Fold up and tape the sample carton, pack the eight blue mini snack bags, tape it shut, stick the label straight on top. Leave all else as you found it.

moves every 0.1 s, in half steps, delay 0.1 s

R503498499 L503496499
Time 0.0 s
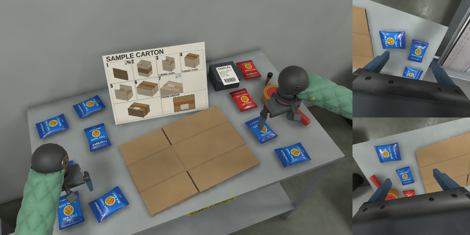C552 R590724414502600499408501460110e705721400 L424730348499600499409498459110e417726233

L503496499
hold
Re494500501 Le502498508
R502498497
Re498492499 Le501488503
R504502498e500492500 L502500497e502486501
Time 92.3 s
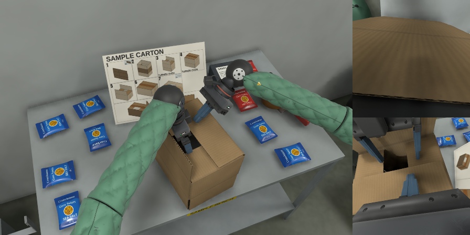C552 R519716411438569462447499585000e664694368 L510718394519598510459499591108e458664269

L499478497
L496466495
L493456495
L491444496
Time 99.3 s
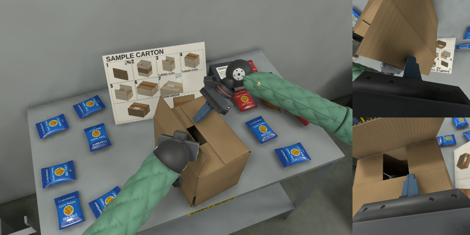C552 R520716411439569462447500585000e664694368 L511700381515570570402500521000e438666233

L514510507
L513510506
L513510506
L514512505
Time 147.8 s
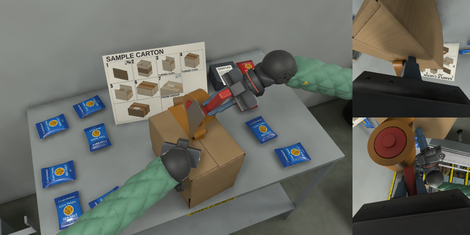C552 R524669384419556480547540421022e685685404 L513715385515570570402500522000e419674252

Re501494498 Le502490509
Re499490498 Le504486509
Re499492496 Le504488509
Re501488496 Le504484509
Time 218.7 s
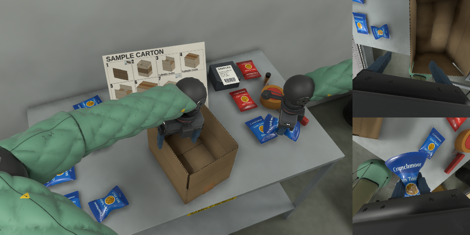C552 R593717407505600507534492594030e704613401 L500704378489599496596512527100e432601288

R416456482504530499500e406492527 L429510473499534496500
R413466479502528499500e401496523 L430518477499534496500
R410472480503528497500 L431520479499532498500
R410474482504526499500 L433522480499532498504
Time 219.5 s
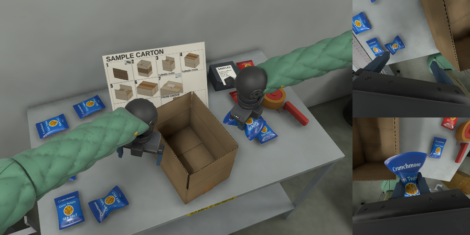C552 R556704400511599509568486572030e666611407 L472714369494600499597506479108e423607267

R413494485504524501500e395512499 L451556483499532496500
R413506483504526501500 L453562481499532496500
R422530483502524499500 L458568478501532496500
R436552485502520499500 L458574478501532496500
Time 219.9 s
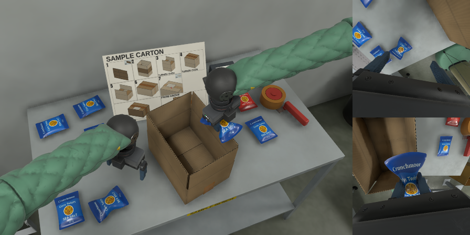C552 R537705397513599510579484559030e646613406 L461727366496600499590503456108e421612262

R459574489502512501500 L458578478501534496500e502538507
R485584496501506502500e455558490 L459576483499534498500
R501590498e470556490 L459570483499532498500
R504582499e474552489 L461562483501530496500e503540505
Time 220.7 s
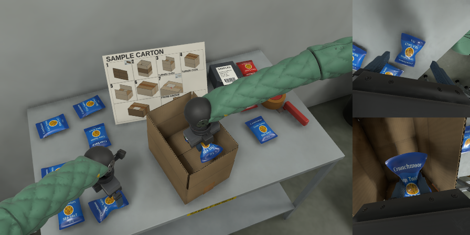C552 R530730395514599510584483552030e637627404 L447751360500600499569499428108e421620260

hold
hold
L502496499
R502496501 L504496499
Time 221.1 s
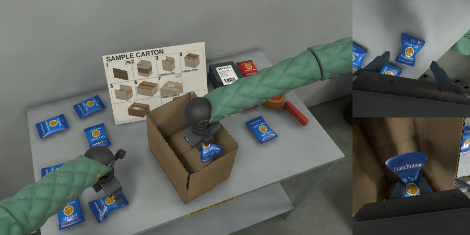C552 R530731395514599510584483552030e637628404 L447751360500600499569499428108e421621260

R504496501 L506496500
hold
R504496499
hold
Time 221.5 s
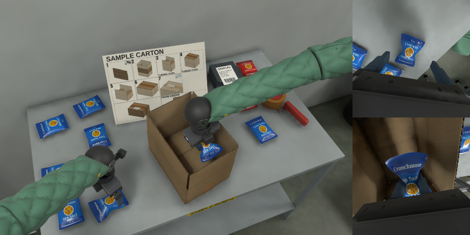C552 R530730395514599510584483552030e637627404 L448751361500600499569499428108e421621260

hold
R505536497 L490516491501510498500
R505574495 L479536486501518498500
R508598492 L477540486499518498500
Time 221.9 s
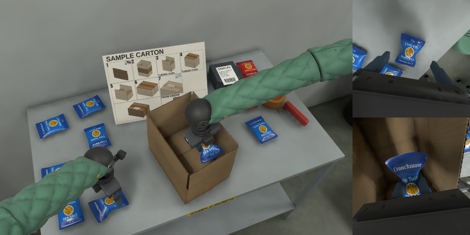C552 R530738395514599510584483552030e636632403 L446755359501600499565499424108e421623260

R510594494 L486528492501512498500
R513592497 L493512496500506500500
R516592496e480560482
R515582498e479554484
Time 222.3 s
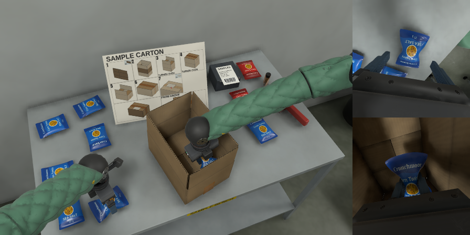C552 R532758394514599510584483552030e635644401 L443759359502600499560498420108e421625260

R513566497
R509546498
R506532500
R506518500
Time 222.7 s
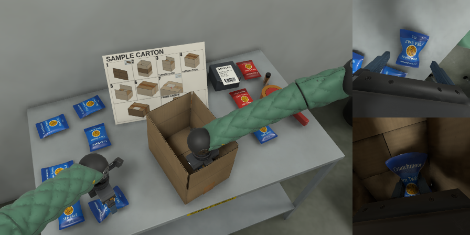C552 R534770394514599510584483552030e633650399 L443759358502600499560498420108e421625259

hold
hold
hold
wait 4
R502500499500500500497 L502502499
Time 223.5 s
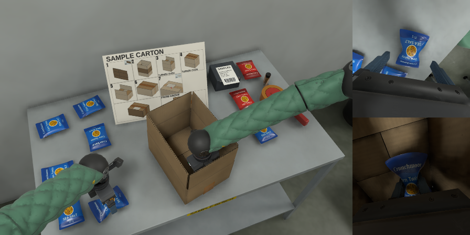C552 R534770394514599510584483552030e634651399 L443759358502600499560498420108e421625260

R501502498500500500540 L502510499
R501502498500500500540 L504520499
R502498499500500500540 L504526499500500500497
L504534499e514526533
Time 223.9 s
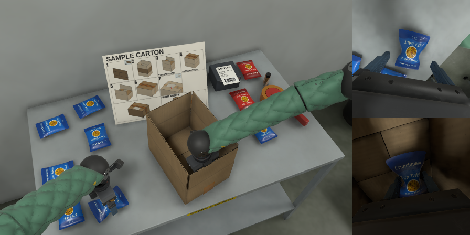C552 R534771394514599510584483552071e633651398 L443764358502600498560498420108e422628261

L501540498e514528533
L501538498502500501497
L501534496
L502522499
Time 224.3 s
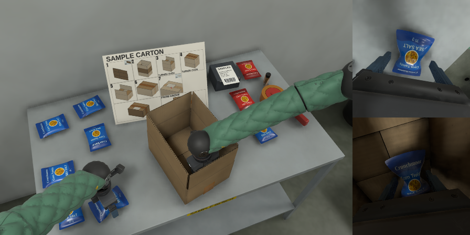C552 R534771394514599510584483552074e633651398 L443772358502600499560498420102e423632264

L503514497
R502498499 L502504499
hold
L502496499499500502503
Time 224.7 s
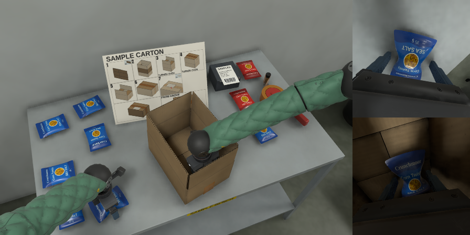C552 R534771394514599510584483552074e633651398 L443774358502600499560498420102e423633265

hold
hold
L501496498500500500497
hold
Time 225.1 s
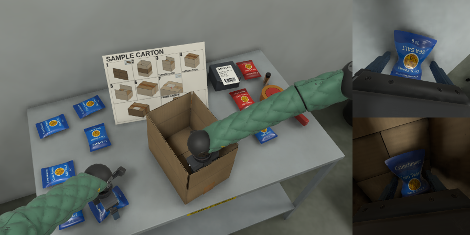C552 R534771394514599510584483552074e633651398 L443774358502600499560498420105e424633265

hold
hold
L502496499500500500497
hold
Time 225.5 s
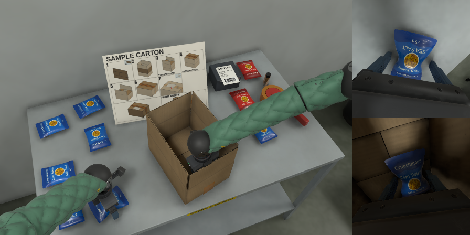C552 R534771394514599510584483552074e633651398 L443774358502600499560498420097e424633265

L502496499500500500497
hold
L502496499500500500497
hold
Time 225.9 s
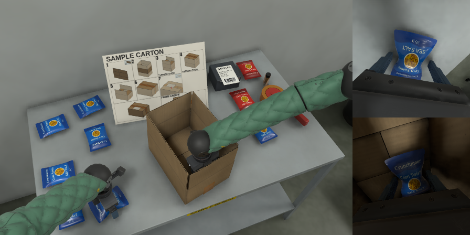C552 R534771394514599510584483552074e633651398 L443774358502600499560498420091e424633265

L502496499500500500497
hold
L502496499500500500497
hold
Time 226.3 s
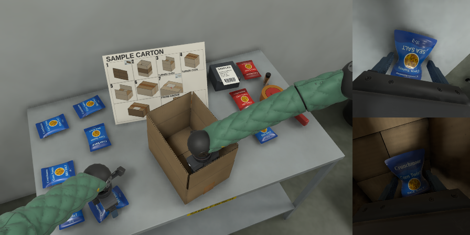C552 R534771394514599510584483552074e633651398 L443774358502600499560498420085e424633265

L502496499499500502497
hold
L502496499500500500497
hold
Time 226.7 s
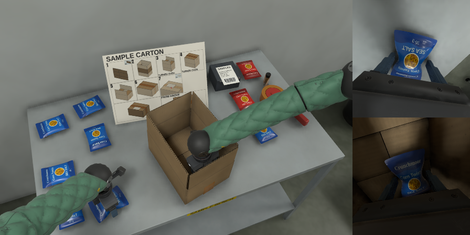C552 R534771394514599510584483552074e633651398 L443774358502600499560498420079e424633265

L502496499500500500497
hold
L502496499500500500497
hold
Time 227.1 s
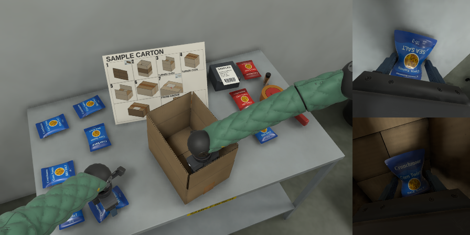C552 R534771394514599510584483552074e633651398 L443774358502600499560498420073e424633265

L502496499500500500497
hold
L502496499499500502497
hold
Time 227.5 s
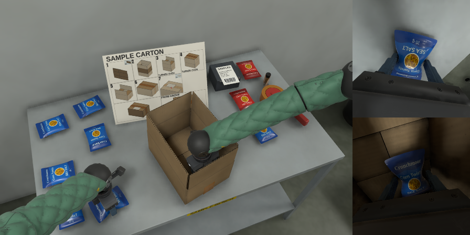C552 R534771394514599510584483552074e633651398 L443774358502600498560498420067e424633265

L502496499502500501497
hold
L502496499500500500497
L502496499
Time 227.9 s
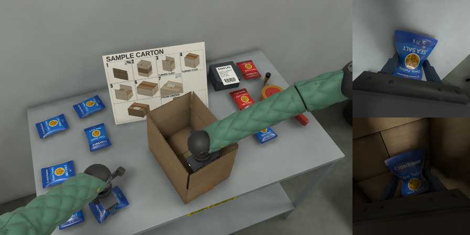C552 R534771394514599510584483552074e633651398 L443774358502600499560498420061e424633265

L502496499500500500497
hold
L502496499500500500497
hold
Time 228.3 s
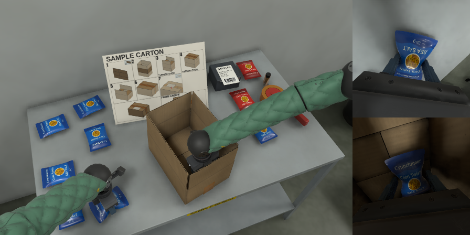C552 R534771394514599510584483552074e633651398 L443774358502600499560498420056e424633265

L502496499500500500497
hold
L502496499499500502497
hold
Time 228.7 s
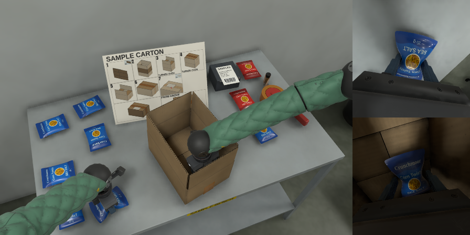C552 R534771394514599510584483552074e633651398 L443774358502600499560498420050e424633265

L502496499500500500497
hold
L502498499500500500497
hold
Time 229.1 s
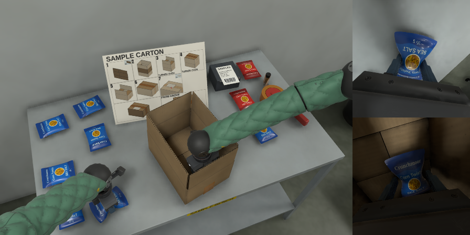C552 R534771394514599510584483552074e633651398 L443774358502600499560498420046e424633265

L502496499500500500497
hold
L502496499500500500497
hold
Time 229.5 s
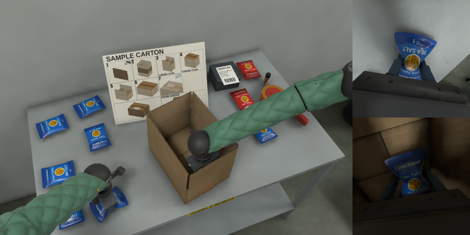C552 R534771394514599510584483552074e633651398 L443774358502600499560498420041e424633265

L502496499499500502497
hold
L502496499500500500497
hold
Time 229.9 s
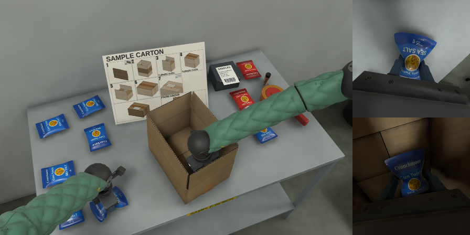C552 R534771394514599510584483552074e633651398 L443774358502600498560498420037e424633265

L502498499500500500497
hold
hold
hold
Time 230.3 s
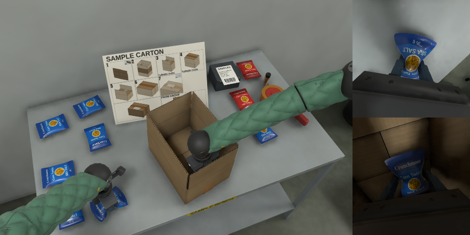C552 R534771394514599510584483552074e633651398 L443774358502600498560498420035e424633265

R500484500
R498470501
R496452501
R494438498 L503494497
R492422500 L503484497
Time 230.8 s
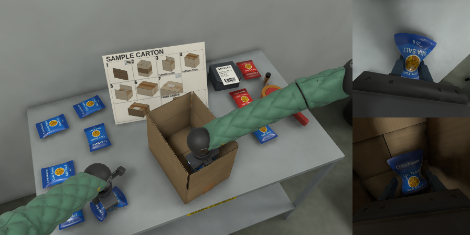C552 R533765394514599510584483552074e634647400 L443774359502600498560498420035e424633265

R491410502 L502470499
R491402502e495450509 L504452501
R496398501e495448509 L507438504501496502500
R496398501e498450508 L517424507501486502500
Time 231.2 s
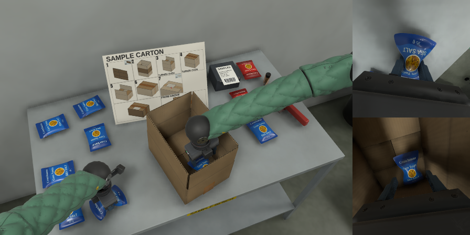C552 R531746395514599510584483552074e636635403 L444768359502600499560498420035e422629262

R498402499e500456506 L525416507501476504500
R496400501e497454505 L532412511501470504500
R498402499500500500504 L536418514500470506500
R502400501 L535420516500468506500e504472522
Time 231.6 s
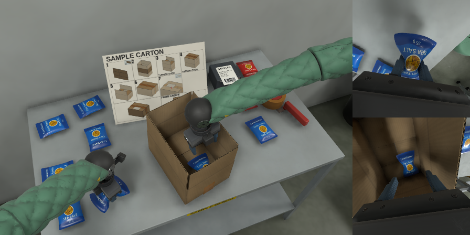C552 R530726395514599510584483552074e638624405 L448752360499600500573501432035e421621260

R509400506 L537422516500466506500e506472524
R528416518501500502500 L538424514500468506500e506476524
R548432531503502505508 L538426514500468506500e506476524
R567458545504502507500 L541424515500466506500e507478527
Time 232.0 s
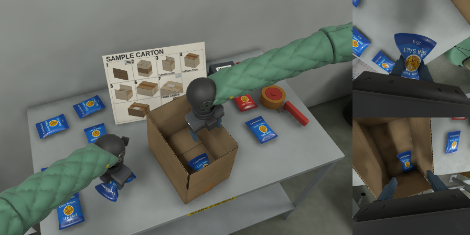C552 R533708398513599511584484552086e647614406 L455736364495600500587505450035e421614262

R573480553506502510506 L543422518501468504500e510476532
R578506556506502510500 L545430516501468504500
R579518554506502508507 L543436516500468506500
R577522554506502508500 L548442515500468506500
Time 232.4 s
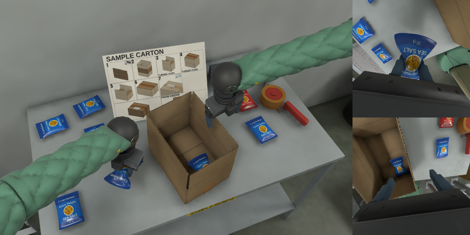C552 R548706409506599514586487550099e665613407 L464722367491600499596508472035e422608265

R577522552506500508505e569512496 L552446516500468506500
R578528550506500508500 L559450518500466506500
R576534547508502510503 L567452522500466506500
R573544544508502510500 L570464523500468506500
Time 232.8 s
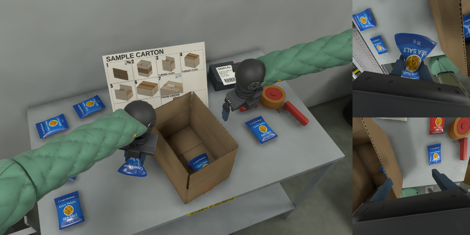C552 R563712420501598519587490549107e682615406 L474711371487599497599513495035e425604274

R572548548506502508500 L576464526500468506500e534492575
R564556546506502508500 L580468527501468504500e540492581
R558566540506502508500e536536489 L583472529501468504500e544494582
R549572534506500508500e527538491 L583478530502468507500e546500585
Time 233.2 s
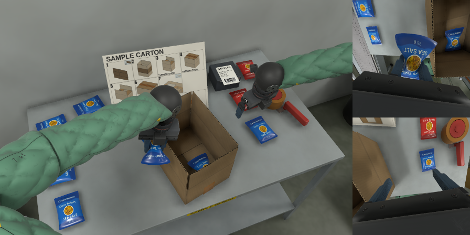C552 R576723429495597523588493547107e695621403 L490705376484599494597516518035e432601287

R543572532506500508500e521540491 L585478531502468507500e551500586
R543578526506502508500e517548490 L582492528501468504500e554510585
R543578526506502508500e515550490 L580506528501468504500
R541574525506502508500e513546489 L568532524501472504500
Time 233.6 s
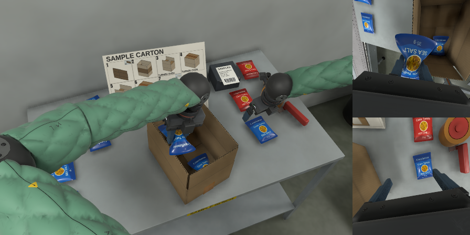C552 R585739436490596527589496546107e701629401 L507703383482598491589520541035e441601303

R539576523506500508500e509548490 L552560516501478504500
R534564521504500507500 L529576508501486502500
R528552518505500505500 L512586501
R520538511 L503592495
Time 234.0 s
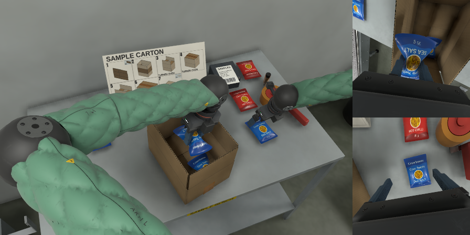C552 R593754442485594529589500546107e706636398 L516715386480597489582523553035e448610312

R514526508503500503500 L500592494e522560525
R507510504e487512503 L498590493
L498592493
L498590493
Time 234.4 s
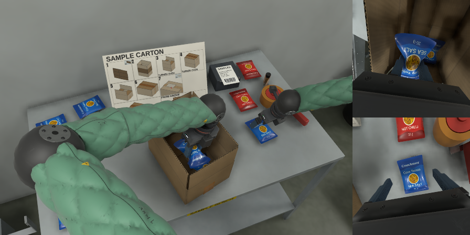C552 R596760444484594531589500546107e707638397 L517735386481597489582522553035e451621315

L496594491
L494590490
L495590488
L496578491e526556513
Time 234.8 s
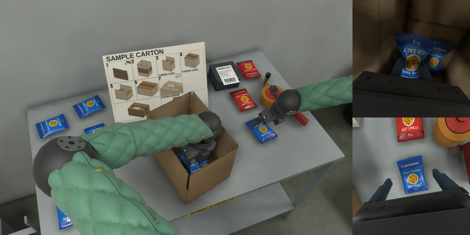C552 R596760444484594531589500546107e707638397 L516755385481597489582522553035e454633316

L497566489e524546513
L496548491
L498532491
L499512496
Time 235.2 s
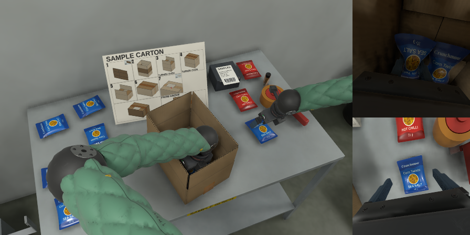C552 R596760444484594531589500546107e707638397 L515768383481597489582522553035e456640317

hold
hold
hold
L499498498500498500500
R499498496
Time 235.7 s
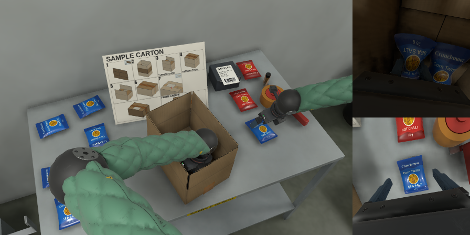C552 R596760444484594531589500546107e706638397 L515769383481598489582522553035e456640317

R497498495
hold
hold
hold
R499502496 L501498498500500500496
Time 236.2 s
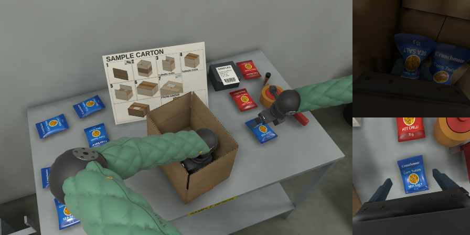C552 R596760444484594531589500546107e706638397 L515769383481598489582522553035e456640317

R499510496 L501500498500500500535
R499520496
R501526496
R500536494
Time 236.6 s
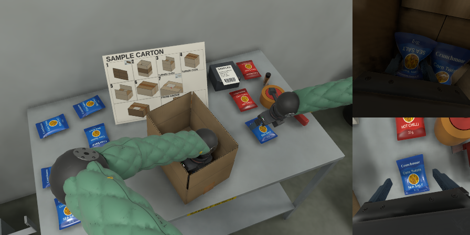C552 R596764443484594531589500546107e705641397 L515770383481597489582522553070e456641317

R500542492500502500497
R500540492e470528502
R502530494500500500506
R501522496
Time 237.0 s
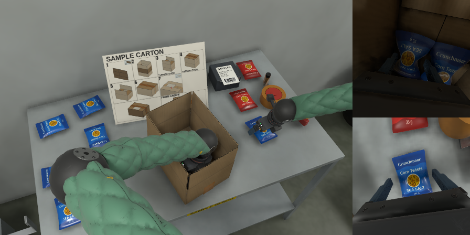C552 R596772443484594531589501545103e703645397 L515770383481597489582522553070e456640317

R501514496
R501504496
hold
hold
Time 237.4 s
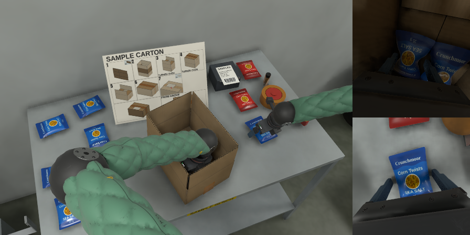C552 R596775442484594531589501545103e702647397 L515770383481597489582522553070e456640317

hold
hold
R499498498
L497500495
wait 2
L499496498
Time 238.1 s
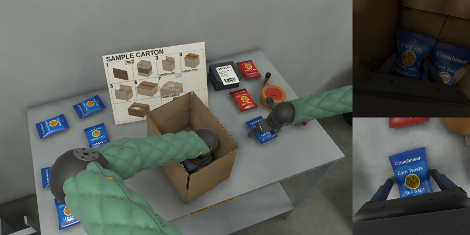C552 R596775442484594531589501545103e702647397 L515770382481597489582522553070e456641317

hold
R499496496502500501496
hold
hold
R501496498500500500496
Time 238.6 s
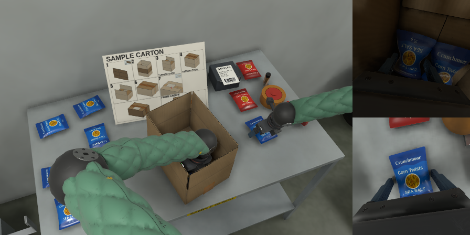C552 R596775442483593531589501545099e703647397 L515770382481597489582522553070e456641317

hold
R499496498501500498496
hold
R499498498500500500496
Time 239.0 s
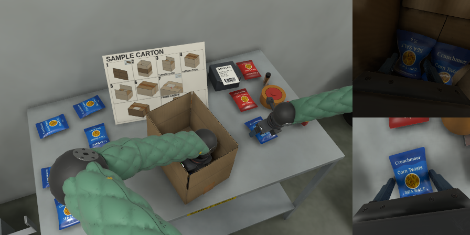C552 R596775442484594531589500545091e702647397 L515770382481597489582522553070e456641317

hold
R501496498500500500496
hold
R499496496500500500496
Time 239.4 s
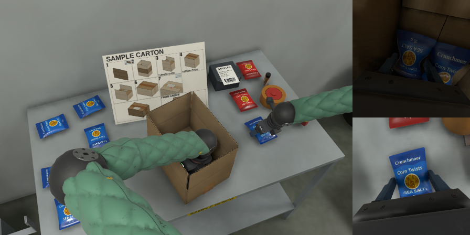C552 R596775442484594531589500545083e702647397 L515770382481597489582522553070e456641317

hold
R499498498500500500496
hold
R501496498500500500496
